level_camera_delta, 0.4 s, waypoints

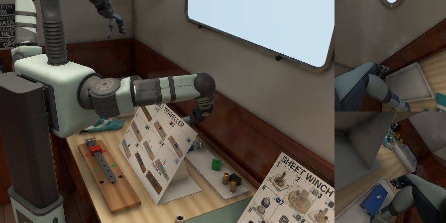R 102 763 1285, 0 100 0, -55 0 83, 81, tips 13 -10 103, 18 88 105, 3 89 106, -11 90 102. L -228 380 1549, 0 100 0, -60 0 -80, 81, tips 13 10 103, 18 -89 104, 3 -89 105, -11 -90 102. Base. Camera 1660, 1 45 89, 100 -3 0

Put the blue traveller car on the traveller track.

R496549505500501500500t500500500i500501500m500500500r500500500 L500500500500500500500 B500500500
